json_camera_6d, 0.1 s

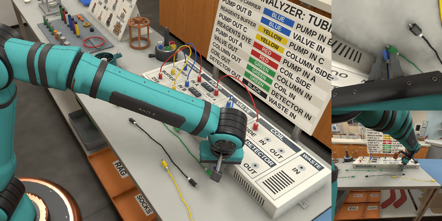R 149 165 942, 1 54 84, -100 -4 4, 20. Camera 769, 0 -76 -65
{"arm": {"position": [0.149, 0.165, 0.942], "rotation": [-0.054, 0.839, -0.542, -0.998, -0.039, 0.039], "gripper": 0.020}}

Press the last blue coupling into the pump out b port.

{"arm": {"position": [0.149, 0.168, 0.943], "rotation": [-0.054, 0.839, -0.542, -0.998, -0.039, 0.039], "gripper": 0.000}}
